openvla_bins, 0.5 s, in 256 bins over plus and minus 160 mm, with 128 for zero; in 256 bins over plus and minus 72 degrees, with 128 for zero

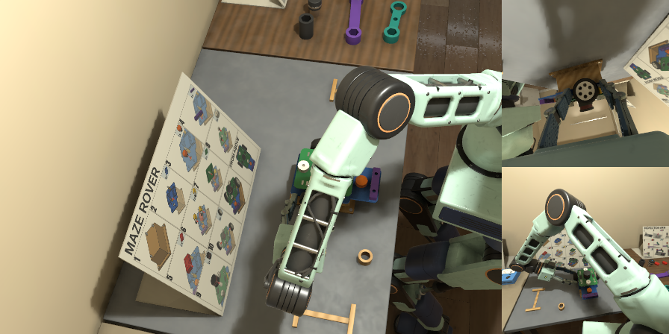R 130 83 1186, 23 -47 85, -97 -15 18, 67. Base. Camera 1140, -8 -52 -85

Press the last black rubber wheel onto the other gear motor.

127 133 125 128 128 128 137 128 128 128
